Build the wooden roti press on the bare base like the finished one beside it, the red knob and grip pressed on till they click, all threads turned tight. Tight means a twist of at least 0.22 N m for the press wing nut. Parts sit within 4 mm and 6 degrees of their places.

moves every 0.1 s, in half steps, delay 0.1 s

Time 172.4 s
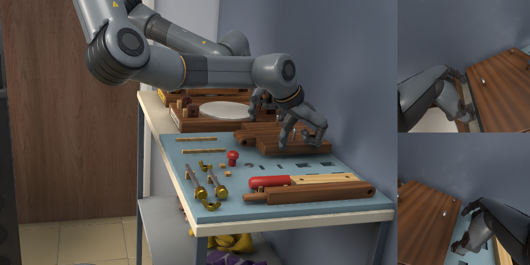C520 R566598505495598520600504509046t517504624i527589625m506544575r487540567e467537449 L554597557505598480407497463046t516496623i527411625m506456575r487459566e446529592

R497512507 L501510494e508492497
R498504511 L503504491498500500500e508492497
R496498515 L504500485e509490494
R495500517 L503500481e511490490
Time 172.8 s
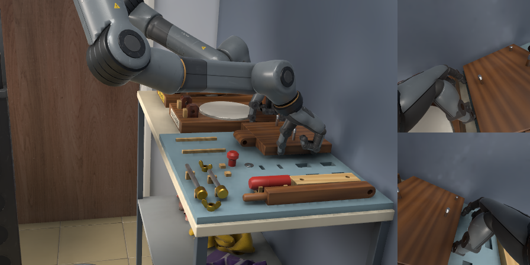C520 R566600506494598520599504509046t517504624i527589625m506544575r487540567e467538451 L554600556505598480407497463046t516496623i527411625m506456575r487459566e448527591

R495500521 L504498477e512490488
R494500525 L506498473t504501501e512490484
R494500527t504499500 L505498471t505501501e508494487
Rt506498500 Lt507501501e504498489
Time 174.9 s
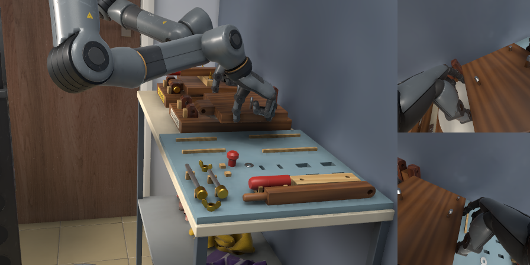C520 R537585523495597522600504506045t511505623i528590625m506544573r487540565e451542448 L526584571504599486408498460045t511495623i527410625m506456573r487459565e429530622

R448486591510494500500 L460478543e459480547
R467486598510494500500 L478480550498508500500e467476544
R484486604511492502500 L494480554500508500500e478476538
R497484606511492502500 L507480556e487474531
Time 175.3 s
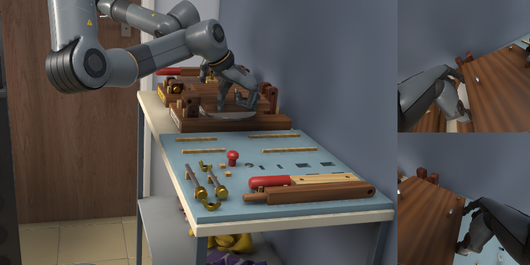C520 R529584538494597525600504506045t511505623i528590625m506544573r487540565e448545456 L518581586503599489408498460045t511495623i527410625m506456573r487459565e419526632

R502488603510494500500 L513484553498506500500
R501494593510494500500 L513490544500506500500
R498502577 L511500529
R494514554 L507514505
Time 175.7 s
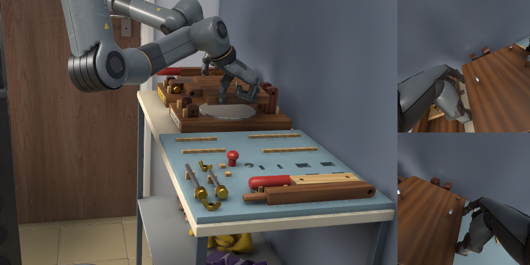C520 R531584554493596528600506506045t511505623i528590625m506544573r487540565e454548468 L520580602502600492409498460045t511495623i527410625m506456573r487459565e416521638

R493518534 L503522483
R491508522 L504514473
hold
L504494473
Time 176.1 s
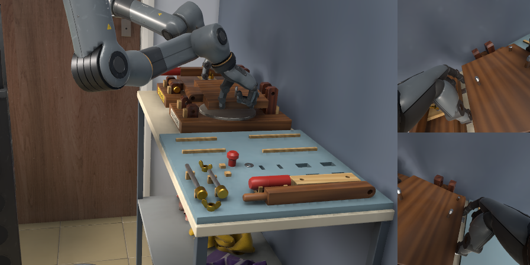C520 R531589557493596528600506506045t511505623i528590625m506544573r487540565e455548471 L521584604502600492409498460045t511495623i527410625m506456573r487459565e415522638

hold
hold
hold
hold
R489486522 L502492473
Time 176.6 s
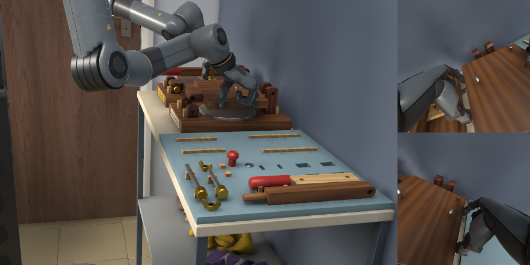C520 R531589557493596528600506506045t511505623i528590625m506544573r487540565e455548471 L520584604502600492408498460045t511495623i527410625m506456573r487459565e415522638

R487486522506494501500 L500492474
R489492522 L500496474494506501500
R491498522 L502504473
R491500522 L504506473496508499500
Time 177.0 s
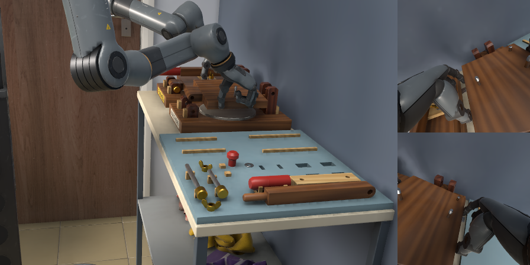C520 R531589557492596528600506506045t511505623i528590625m506544573r487540565e455548471 L520584604501600491409497460045t511495623i527410625m506456573r487459565e415521638

R491500522 L504504473
R493496519 L503500469
R493494517 L505498467
R492492515 L505498467
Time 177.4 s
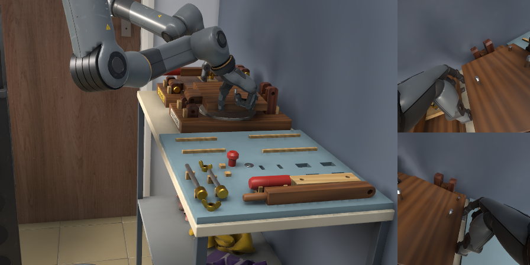C520 R531590557492596528600506506045t511505623i528590625m506544573r487540565e454548471 L520586604501600492408498460045t512495623i527410625m506456573r487459565e415522638

R492492515504494499500 L505498467
R493494519502494498500 L503504471491506497500
R492496524500494498500 L502512475489506496500
R490498528497494496500 L501516480487506496500
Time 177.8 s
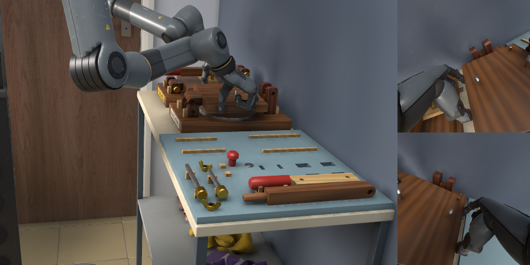C520 R531591556493596527600506506045t511505623i528590625m506544573r487540565e454548471 L520587603501600490408497460045t512495623i527410625m506456573r487459565e415523637

R490498528495494497500 L501518482485506494500
R490498528495494497500 L503518479485506494500e496504499
R490500526497494496500 L502520477485506496500
R492504524500494498500 L504514475
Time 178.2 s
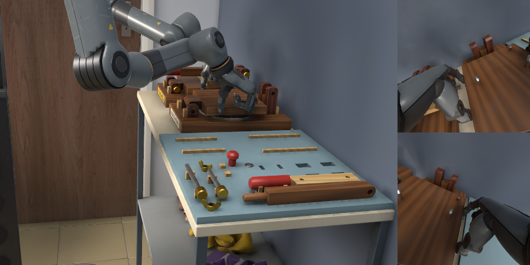C520 R531593557494598520600505506045t511505623i528590625m506544573r487540565e455548473 L520592604503599483408496460045t512495623i527410625m506456573r487459565e413524637

R491506522 L504510473
R491504522 L506504473
R491502522 L506502473
hold
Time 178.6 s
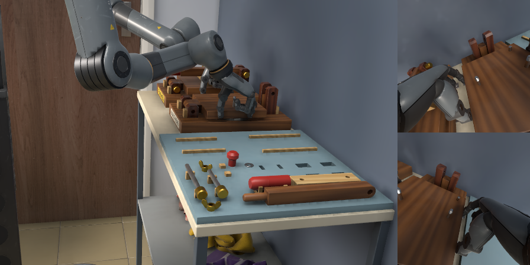C520 R531595557495598518600504506045t511505623i528590625m506544573r487540565e456548474 L520596604503598482408495460046t512495623i527410625m506456573r487459565e413525636

R491498520 L504496473495508497500
R494498513506492501500 L503496479495510497500
R497496505504488501500i500498501 L500496488495512497500
R498496498504486499500t505498501i500500501r500500501e511494478 L499496496495514497500t504503500i500501500
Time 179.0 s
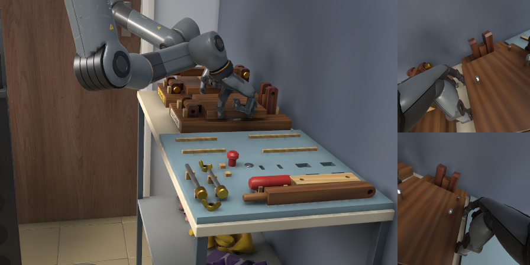C520 R531595557494598519600505508045t512505623i527590625m506544573r487540565e456548473 L520596605503598481408496462046t513495623i527410625m506456573r487459565e413525636

R499498492504488499500t504495500i500503500m500500501 L498496502498514498500t503505500i500497500m500500501r500500501
R502498488502492500500t502493500i500505500 L497496509t502506500i501495500m500500502
R503498483i501505500r500500501 L496496513i501494500
R502498488m500500501 L496498513t500503500
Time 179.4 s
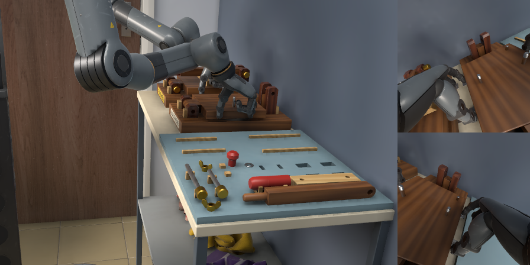C520 R531595555493598520599504515052t517500624i528593625m506544574r487540566e457547469 L519595606503598479405496468053t517501624i528407625m506456574r487459566e412523638

Li500499500
hold
hold
hold
R498488488 L498486502
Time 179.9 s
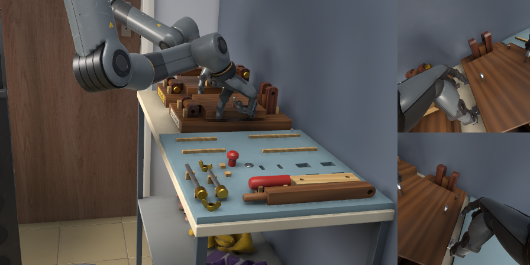C520 R531595553493598520599504515055t516498624i528595625m506544575r487540567e457547468 L519595607503598479405496469056t517503624i528405625m506456575r487459566e411522639

R496476474 L499476506
R492482463 L499480504
R489494459
R494498475
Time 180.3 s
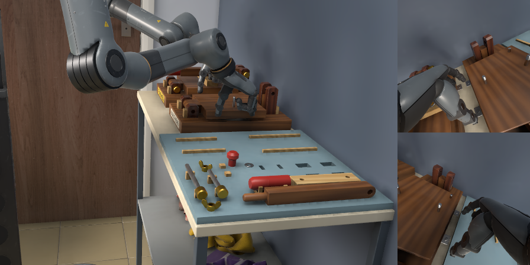C520 R530592547493598520599504515055t516498624i528595625m506544575r487540567e455547464 L518592608503598479405496468056t517503624i528405625m506456575r487459566e411521640

R498500490
hold
hold
hold
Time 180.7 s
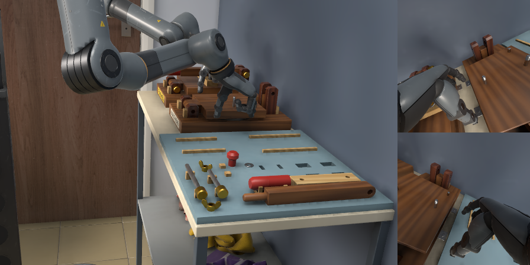C520 R529591545493598520599504515055t516498624i528595625m506544575r487540567e453546461 L519592608503598479405496469056t517503624i528405625m506456575r487459566e411520640

Rt500499500i500501500m500500504
Rt500496500i500505500m500504522
Rt501492499i501509499m500525542
Rt501491498i501509498m500549543
Rm500558527
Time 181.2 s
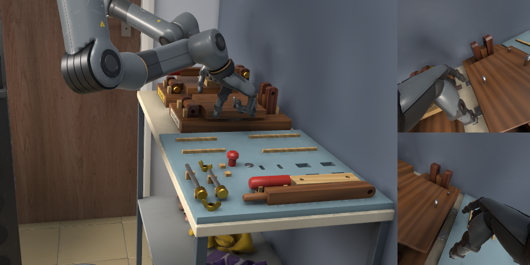C520 R529591545493598520599504515064t516493623i529601625m506547598r487540567e453546461 L519592608503598479405496469056t517503624i528405625m506456575r487459566e411520640

Rm500537508
Rm500521500
hold
hold
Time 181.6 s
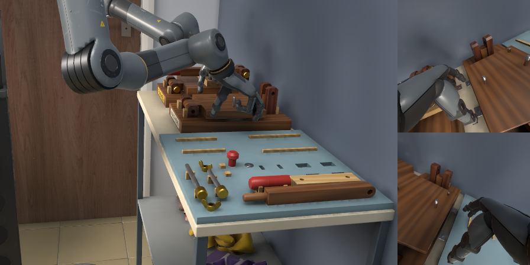C520 R529591545493598520599504515096t517487622i529606623m506602624r487540567e453546461 L519592608503598479405496469056t517503624i528405625m506456575r487459566e411520640

hold
hold
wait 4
R492500485t500511502i499492501m500496500 L500482502
R482500464498500498500t500516502i499486501m500490500 L501462504500502500500
